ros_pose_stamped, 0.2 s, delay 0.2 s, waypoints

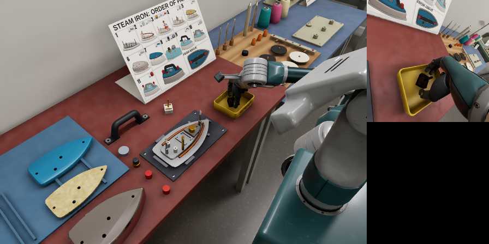R 381 -432 28, 0 0 -100, 61 -79 0, 51, tips 16 14 124, 24 80 125, 6 79 125, -9 40 66, -21 39 60. Base. Camera 113 308 707, 38 -57 -72, -83 -56 0
pose: {position: {x: 0.3809, y: -0.4317, z: 0.0275}, orientation: {x: -0.946, y: -0.323, z: 0.000, w: 0.002}}
gripper: {position: 0.0509}
thumb: {thumb_x: 0.0156, thumb_y: 0.0136, thumb_z: 0.1239}
index: {index_x: 0.0237, index_y: 0.0797, index_z: 0.1255}
middle: {middle_x: 0.0059, middle_y: 0.0793, middle_z: 0.1249}
ring: {ring_x: -0.0095, ring_y: 0.0403, ring_z: 0.0658}
little: {little_x: -0.0213, little_y: 0.0393, little_z: 0.0595}
base: {forward: 0.0000, left: 0.0000, turn_left: 0.000}

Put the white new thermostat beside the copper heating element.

pose: {position: {x: 0.3809, y: -0.4317, z: 0.0775}, orientation: {x: -0.946, y: -0.324, z: 0.000, w: 0.003}}
gripper: {position: 0.0507}
thumb: {thumb_x: 0.0154, thumb_y: 0.0130, thumb_z: 0.1239}
index: {index_x: 0.0241, index_y: 0.0794, index_z: 0.1259}
middle: {middle_x: 0.0069, middle_y: 0.0795, middle_z: 0.1259}
ring: {ring_x: -0.0095, ring_y: 0.0403, ring_z: 0.0659}
little: {little_x: -0.0209, little_y: 0.0395, little_z: 0.0587}
base: {forward: 0.0001, left: 0.0000, turn_left: 0.000}
